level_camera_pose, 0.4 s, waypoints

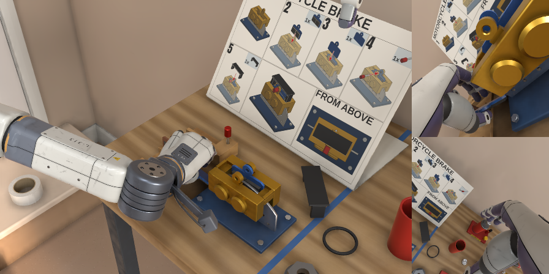R 177 235 502, 0 100 0, 68 0 74, 96, tips 15 -12 123, 21 106 124, 4 106 125, -13 107 122, -28 104 102. L -34 653 674, -4 83 55, -59 43 -69, 21, tips 15 -29 125, 23 -65 125, 7 -65 125, -10 -40 66, -21 -39 60. Camera 1554, -1 65 76, 100 2 0
R544559376500600500568500574096t500500500i500500500m500500500r500500500l500500500 L492663418496583555441543431021t500500500i500500500m500500500r500500500l500500500

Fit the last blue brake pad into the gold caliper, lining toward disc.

L494661419490580560441544432021
